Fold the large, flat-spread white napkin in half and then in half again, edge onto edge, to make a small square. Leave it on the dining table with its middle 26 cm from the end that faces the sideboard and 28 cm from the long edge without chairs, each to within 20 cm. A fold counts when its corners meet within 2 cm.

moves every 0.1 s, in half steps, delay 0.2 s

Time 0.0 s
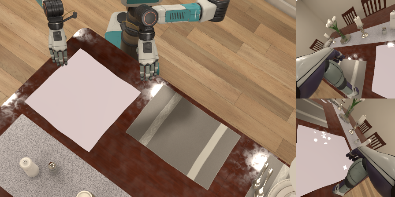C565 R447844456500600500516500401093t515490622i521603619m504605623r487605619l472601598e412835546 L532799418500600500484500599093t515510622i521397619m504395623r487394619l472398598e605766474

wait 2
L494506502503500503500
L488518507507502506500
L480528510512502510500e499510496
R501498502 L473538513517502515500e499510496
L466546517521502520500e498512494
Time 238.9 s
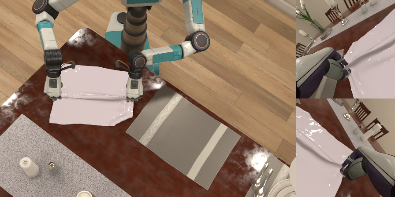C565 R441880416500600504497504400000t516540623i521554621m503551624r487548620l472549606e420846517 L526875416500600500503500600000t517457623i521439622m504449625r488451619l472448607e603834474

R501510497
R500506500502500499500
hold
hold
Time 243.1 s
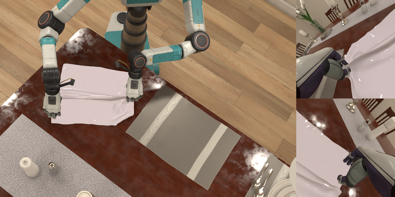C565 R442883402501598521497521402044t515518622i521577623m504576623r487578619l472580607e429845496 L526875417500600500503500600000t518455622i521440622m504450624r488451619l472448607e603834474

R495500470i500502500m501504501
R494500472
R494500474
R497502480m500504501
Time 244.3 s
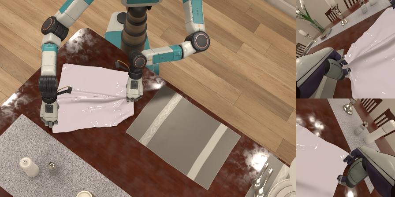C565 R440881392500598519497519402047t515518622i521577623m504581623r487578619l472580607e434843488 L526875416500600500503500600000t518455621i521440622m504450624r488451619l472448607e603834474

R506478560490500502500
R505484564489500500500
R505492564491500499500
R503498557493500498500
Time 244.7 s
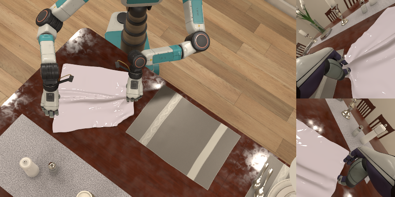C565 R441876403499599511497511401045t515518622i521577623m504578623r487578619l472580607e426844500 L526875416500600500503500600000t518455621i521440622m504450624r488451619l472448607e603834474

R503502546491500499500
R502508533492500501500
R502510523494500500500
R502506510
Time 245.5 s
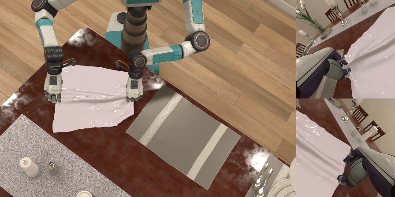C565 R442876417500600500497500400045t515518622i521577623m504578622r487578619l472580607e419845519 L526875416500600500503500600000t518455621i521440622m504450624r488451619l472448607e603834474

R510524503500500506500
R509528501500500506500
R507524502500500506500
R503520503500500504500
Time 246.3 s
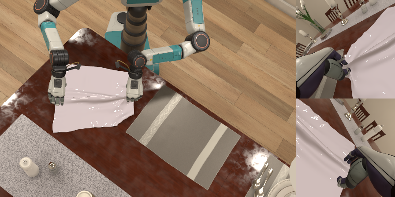C565 R444884418493600500497500400055t515513621i521582623m504583622r487583619l472584606e421848520 L526875417500600500503500600000t518455621i521440622m504450624r488451619l472448607e603834474

Ri500497500m500499500r500498500l500498500
Rt501503500i500493500m500495500r500495500l500495501
Rl500497501
Rt501503500i500495500m500496500r500495500l500501500
Rt500503500i500496500m500496500r500495500l500499500
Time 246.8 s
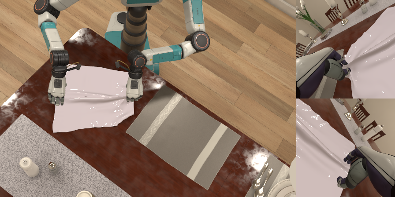C565 R444884418493600500497500400052t514513621i521579623m504581622r487581619l472582606e421848520 L526875417500600500503500600000t518455621i521440622m504450624r488451619l472448607e603834474

Rt500503500i500496500m500496500r500495500l500496501
Rt500504500i500496500m500496500r500495500l500497501
Rt500504500i500497500m500496500r500495500
Rt501505500i500497500m500496500r500495500l500496501
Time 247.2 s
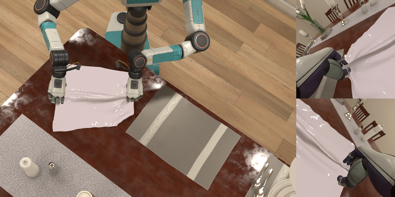C565 R444884418493600500497500400044t515516622i521573623m504576622r487575619l472581607e421848520 L526875417500600500503500600000t518455621i521440622m504450624r488451619l472448607e603834474

Ri500497500m500496500r500495500l500495501
Rt501505500i500497500m500496500r500495500l500495500
Ri500497500m500496500r500495500l500495500
Rt500505500i500496500m500496500r500495500l500495500
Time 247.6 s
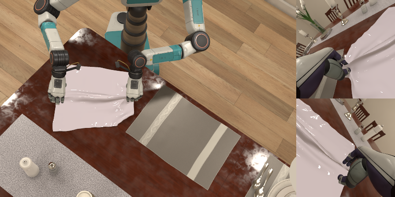C565 R444884418493600500497500400036t515519622i521569623m504570622r487568619l472575608e421848520 L526875417500600500503500600000t518455621i521440622m504450624r488451619l472448607e603834474

Rm500496500r500495500l500493500
Rt500505501i500496500m500496501r500495500
Rt500505500i500496499m500496500r500495500l500494500
Rt501506500i500496499m500495500r500495500
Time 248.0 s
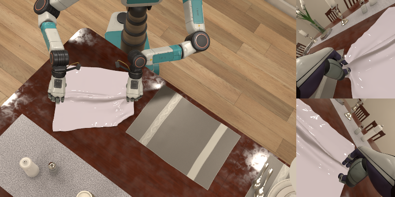C565 R444884418493600500497500400027t515523622i521564623m504565622r487561619l472568608e421848520 L526875417500600500503500600000t518455621i521440622m504450624r488451619l472448607e603834474

Rt501506500m500495500r500495500l500496500
Rt501506500i500500501m500495500r500495500l500496500
Rt500506500m500495500r500495500l501496500
Rt500507500m500495500r500495500l501496500
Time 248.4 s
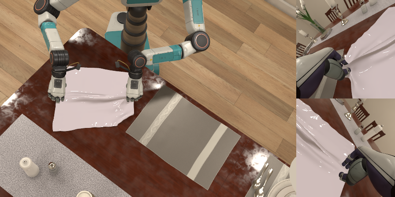C565 R444884418493600500497499400018t515527622i521560622m504559623r487555620l472562608e421848520 L526875417500600500503500600000t518455621i521440622m504450624r488451619l472448607e603834474

Rt500506500i500498500m500495500r500496500l500495499
Rt501507500i500496499m500495500l500495499
Rt501507500i500495499m500495500
Rt501507500m500495500l500500501
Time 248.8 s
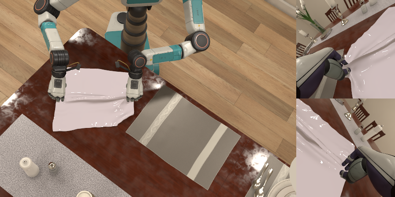C565 R444884418493600500497499400008t514534622i521560622m504553623r487549620l472556607e421848520 L526875417500600500503500600000t518455621i521440622m504450624r488451619l472448607e603834474

Rt501507500
Rt500507499i500496499l500499500
Rt500507499i500496499l500496499
Rt500507499i500496499l500496499
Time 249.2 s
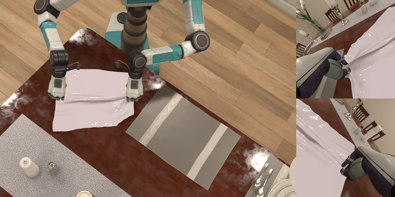C565 R444884418493600500497499400000t515539623i521555621m504548623r487548620l472554607e421848520 L526875417500600500503500600000t518455621i521440622m504450624r488451619l472448607e603834474

Ri500496499
Ri500496499
Rt501507497i500498499m501497498
Rt502512495i499496499m501496498
Rt502514493i499495498m501495497
Rt502514494
Ri500494498
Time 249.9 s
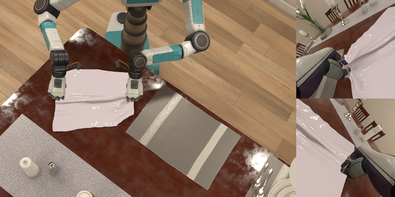C565 R444884418493600499497499400000t514543623i521552620m504549624r487548620l472550606e421848520 L526875417500600500503500600000t518455621i521440622m504450624r488451619l472448607e603834474

hold
hold
hold
Rm500495498
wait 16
R501496502
R501486502
R500480500
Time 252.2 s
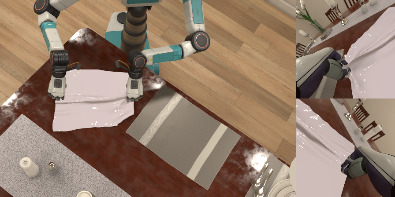C565 R444884418493600499497499400000t515544622i521552620m504549624r487548620l472550606e421848520 L526875417500600500503500600000t518455621i521440622m504450624r488451619l472448607e603834474

R500478500499500498500
R500486500
hold
R500498500t500500499i499500500m500502499r500504500l500503501
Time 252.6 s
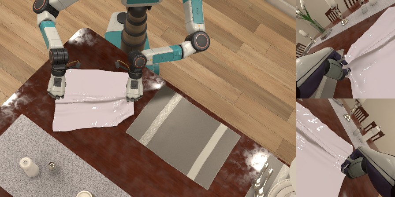C565 R444880418494600499497499400000t515544622i521552620m504549624r487548620l472550606e420847519 L526875416500600500503500600000t518455621i521440622m504450624r488451619l472448607e603834474

Rl500504501
hold
Rt501506498i500498499m500500499
Ri500497499
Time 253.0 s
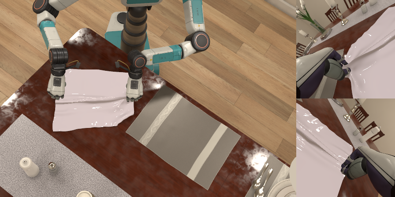C565 R444880418494600499497499400000t514542622i521552620m504551623r487551620l472553607e420846519 L526875416500600500503500600000t518455621i521440622m504450624r488451619l472448607e603834474

R499490498501500497500t501500500i501503501m500505501r500506501l499505501
R499482496500500496500t501486501i500514503m500518503r500513501l498514501
R499482492500500494500t500476500i501523502m499526502r500520500l500521500
R498486490500500494500t500478499i500519501m500517499r500522500
R498490490500500496500i500511500m500510498r500513499l501509499
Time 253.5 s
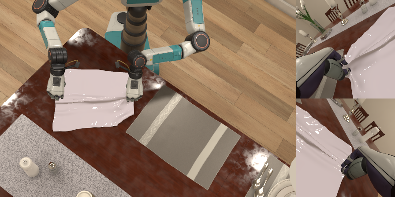C565 R444879417495600500497500400000t515542622i521555621m504554623r487555620l471557608e420846518 L526875416500600500503500600000t518455621i521440622m504450624r488451619l472448607e603834474

R500496494l501506499
R500498496499500498500t500498500
hold
hold
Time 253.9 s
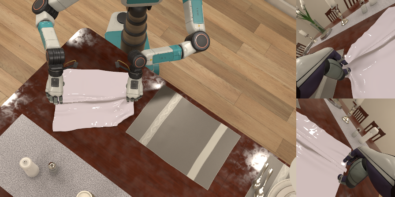C565 R444876415499600500497500400043t515519622i521576623m504576623r487577620l472576608e420845516 L526875416500600500503500600000t518455621i521440622m504450624r488451619l472448607e603834474

hold
hold
R501506497t500504501i500496500m500496500r500496500l500497501
R499514492t500504500m500498500
R499522492t501509498i499494499m500496499
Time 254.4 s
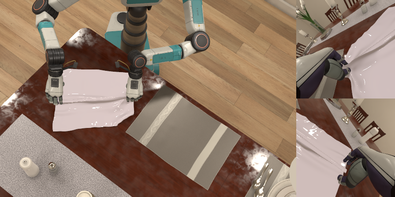C565 R444876415500600500497500400045t515518622i521577623m504578623r487577620l472579607e420845516 L526875416500600500503500600000t518455621i521440622m504450624r488451619l472448607e603834474

R500526494t500501500i500499500m500498500
R501526497i500501500
R500520500
R499514503
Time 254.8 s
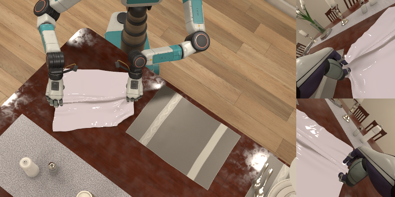C565 R444882413500600500497500400035t515523622i521572623m504574623r487574620l472576607e421847516 L526875416500600500503500600000t518455621i521440622m504450624r488451619l472448607e603834474

R499508503
R501504502
hold
hold
Rt500499500
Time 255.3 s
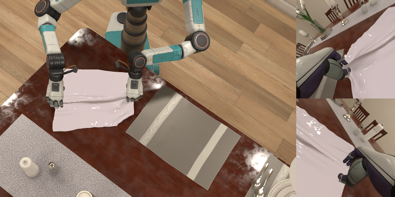C565 R444884413500600500497500400037t515522622i521574623m504573623r487574620l472576607e422849516 L526875417500600500503500600000t518455621i521440622m504450624r488451619l472448607e603834474

R500502500t500503500i500496500m500495500r500496500l500496500
R501502497t500505500i500495500m500494500r500494500l500495500
R500502496i500495500m500494500r500494500l500495500
R500502494t500505500i500495500m500494500r500494500l500494500
R500502494t500504500i500495500m500494500r500494500l500493500
R500502494t500504500i500495500m500494500r500494500l500494500
